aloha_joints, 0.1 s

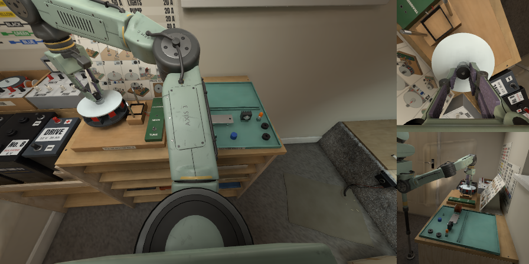R joints 2 116 -86 72 114 -101 17, 683 351 156, 0 0 -100, -84 55 0, 27. Torso joints 564. Base. Head -3 52. Camera 231 -4 467, 62 -4 -78, -6 -100 0
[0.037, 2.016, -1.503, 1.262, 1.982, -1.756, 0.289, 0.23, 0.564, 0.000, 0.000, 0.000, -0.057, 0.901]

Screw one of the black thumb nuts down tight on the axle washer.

[0.041, 2.017, -1.504, 1.267, 1.982, -1.755, 0.799, 0.14, 0.564, 0.000, 0.000, 0.000, -0.055, 0.899]
